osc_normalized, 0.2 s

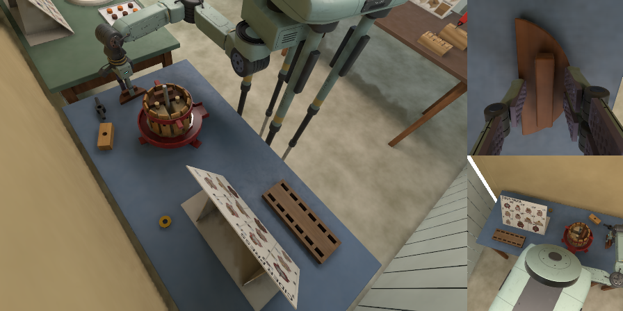R 647 -267 40, 0 0 -100, 25 -97 0, 36. Base. Camera 695 585 840, -33 -39 -86, -87 48 12

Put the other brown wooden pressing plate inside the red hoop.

[-0.001, -0.001, -0.006, 0.001, -0.008, -0.007, 0.99, 0.000, 0.000, 0.000]
